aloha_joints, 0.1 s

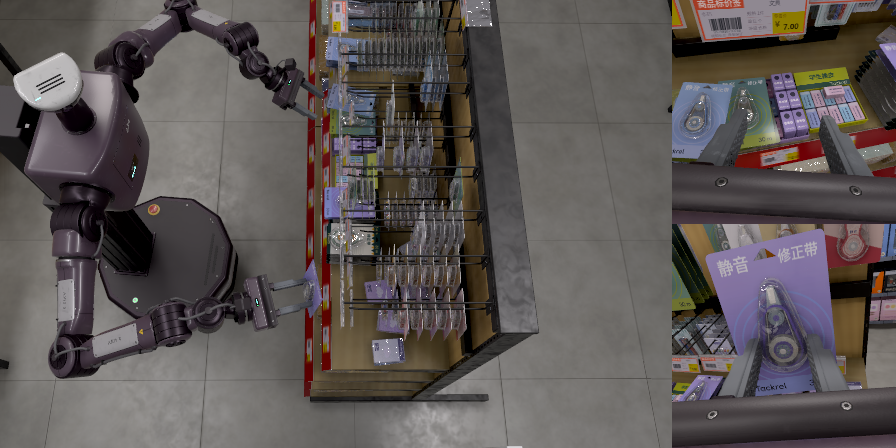R joints 19 77 9 109 -41 -1 93, 613 -357 1216, 92 35 -18, 33 -94 -11, 40. L joints 36 64 -24 121 -59 -35 103, 582 244 1026, 81 -16 -57, -19 -98 1, 64. Torso joints 680. Base. Camera 689 -689 2490, -1 37 -93, 100 8 2
[0.632, 1.112, -0.412, 2.118, -1.037, -0.607, 1.804, 0.58, 0.329, 1.341, 0.156, 1.901, -0.710, -0.012, 1.631, 0.36, 0.680, 0.000, 0.000, 0.000]

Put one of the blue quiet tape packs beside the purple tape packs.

[0.552, 1.199, -0.377, 2.048, -0.992, -0.515, 1.765, 0.58, 0.330, 1.342, 0.155, 1.901, -0.709, -0.013, 1.631, 0.30, 0.681, 0.000, 0.000, 0.000]
